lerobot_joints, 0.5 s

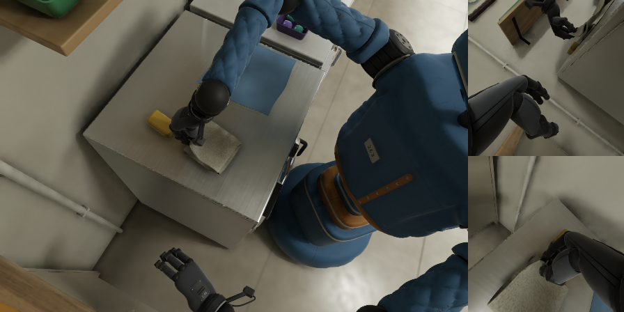R joints 126 33 -121 88 91 -75 91, 628 -236 907, -22 18 -96, 74 -62 -28, 1, tips 17 40 122, 24 57 124, 6 57 124, -13 53 121. L joints 71 18 -52 51 118 -38 -87, 759 60 834, 47 -46 -75, -22 77 -60, 52, tips 17 -12 124, 27 -81 124, 6 -81 124, -16 -81 121. Torso joints 239. Camera 694 107 1618, -21 -34 -92, -94 32 9
{"right_j1.pos": 126.3, "right_j2.pos": 33.5, "right_j3.pos": -121.0, "right_j4.pos": 87.6, "right_j5.pos": 90.8, "right_j6.pos": -74.9, "right_j7.pos": 91.0, "right_grip.pos": 1, "right_thumb_x.pos": 17.1, "right_thumb_y.pos": 39.7, "right_thumb_z.pos": 121.8, "right_index_x.pos": 24.4, "right_index_y.pos": 57.3, "right_index_z.pos": 123.8, "right_middle_x.pos": 5.6, "right_middle_y.pos": 56.8, "right_middle_z.pos": 123.6, "right_ring_x.pos": -13.1, "right_ring_y.pos": 53.5, "right_ring_z.pos": 121.0, "left_j1.pos": 70.8, "left_j2.pos": 18.2, "left_j3.pos": -52.2, "left_j4.pos": 50.7, "left_j5.pos": 117.8, "left_j6.pos": -38.4, "left_j7.pos": -86.6, "left_grip.pos": 54, "left_thumb_x.pos": 17.0, "left_thumb_y.pos": -12.5, "left_thumb_z.pos": 123.6, "left_index_x.pos": 26.6, "left_index_y.pos": -80.8, "left_index_z.pos": 124.4, "left_middle_x.pos": 5.6, "left_middle_y.pos": -81.4, "left_middle_z.pos": 124.3, "left_ring_x.pos": -15.6, "left_ring_y.pos": -81.0, "left_ring_z.pos": 121.2, "t1.pos": 238.7}

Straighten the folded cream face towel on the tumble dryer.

{"right_j1.pos": 123.9, "right_j2.pos": 33.0, "right_j3.pos": -121.8, "right_j4.pos": 84.9, "right_j5.pos": 92.4, "right_j6.pos": -73.4, "right_j7.pos": 90.7, "right_grip.pos": 0, "right_thumb_x.pos": 17.3, "right_thumb_y.pos": 42.0, "right_thumb_z.pos": 121.3, "right_index_x.pos": 24.5, "right_index_y.pos": 54.6, "right_index_z.pos": 123.0, "right_middle_x.pos": 5.6, "right_middle_y.pos": 56.2, "right_middle_z.pos": 123.2, "right_ring_x.pos": -13.2, "right_ring_y.pos": 53.3, "right_ring_z.pos": 121.0, "left_j1.pos": 70.7, "left_j2.pos": 18.0, "left_j3.pos": -52.1, "left_j4.pos": 50.4, "left_j5.pos": 117.9, "left_j6.pos": -38.4, "left_j7.pos": -86.8, "left_grip.pos": 54, "left_thumb_x.pos": 17.0, "left_thumb_y.pos": -12.2, "left_thumb_z.pos": 123.6, "left_index_x.pos": 26.6, "left_index_y.pos": -81.0, "left_index_z.pos": 124.4, "left_middle_x.pos": 5.6, "left_middle_y.pos": -81.6, "left_middle_z.pos": 124.3, "left_ring_x.pos": -15.9, "left_ring_y.pos": -81.5, "left_ring_z.pos": 121.2, "t1.pos": 239.7}
